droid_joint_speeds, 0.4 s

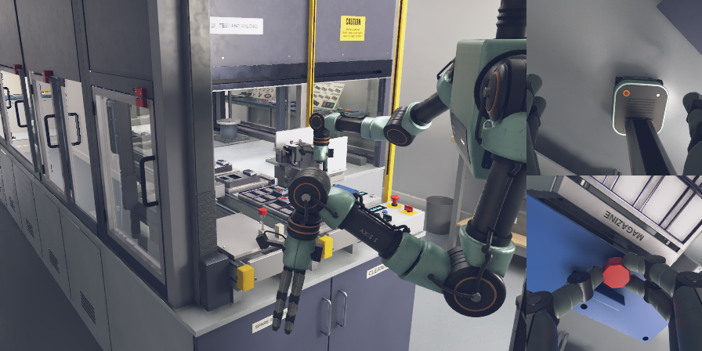R joints 33 44 49 36 -91 64, 495 -622 287, 0 0 -100, -2 -100 0, 17, tips 0 -17 145, 12 16 146, -12 17 146. L joints 2 -2 120 -3 -114 89, 429 230 310, 13 1 -99, 2 -100 0, 126, tips 0 75 145, 12 -74 147, -12 -74 147. Torso joints 931. Base. Camera 278 989 798, 25 -92 -29, -97 -26 0

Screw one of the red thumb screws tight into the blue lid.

[0.02, -0.01, -0.04, -0.01, 0.01, 1.96, 0.98, 0.000, 0.000, 0.000, 0.000, 0.000, 0.000, 0.000, 0.000, 0.000, 0.00, 0.00, 0.00, 0.00, 0.00, 0.00, 0.00, 0.000, 0.000, 0.000, 0.000, 0.000, 0.000, 0.000, 0.000, 0.000, 0.000, 0.000, 0.000, 0.000]
